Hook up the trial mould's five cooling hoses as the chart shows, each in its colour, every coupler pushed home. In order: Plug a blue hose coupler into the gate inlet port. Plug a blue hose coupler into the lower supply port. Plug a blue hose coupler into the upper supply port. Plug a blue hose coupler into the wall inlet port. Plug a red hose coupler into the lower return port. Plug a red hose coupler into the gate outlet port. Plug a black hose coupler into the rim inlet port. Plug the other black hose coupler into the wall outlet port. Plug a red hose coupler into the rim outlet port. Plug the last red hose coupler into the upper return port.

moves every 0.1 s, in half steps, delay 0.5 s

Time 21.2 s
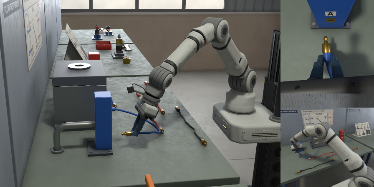C519 R492650566460591491478500597015e576560634

R484498498
R468498497
R464500495
R472498495
R480496496
R486498498
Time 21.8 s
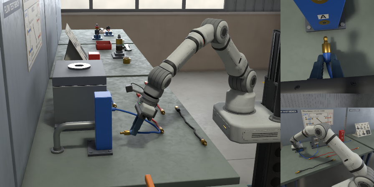C519 R491650567459591494484500599015e575561634

R490502498
R494504498
R492502500
R488500498
R480500496
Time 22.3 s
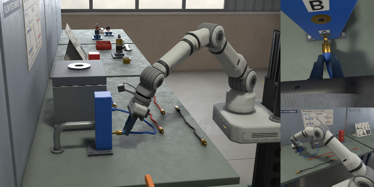C519 R484649566459591494484500599015e571566632

R472500497
R472500497
R468500495
R474500497
R480500498498500506500
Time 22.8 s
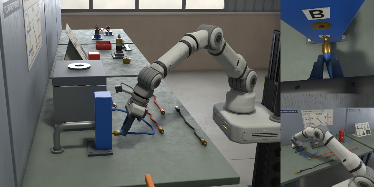C519 R482649566459591494484500599015e569568632

R490500500
R502500502
R504500502
hold
hold
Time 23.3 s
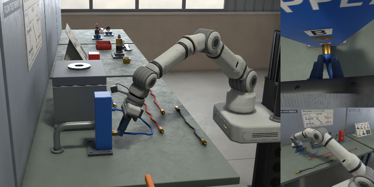C519 R479650565461592494484500599015e566572630

R504498502500500500515
hold
hold
hold
hold
hold
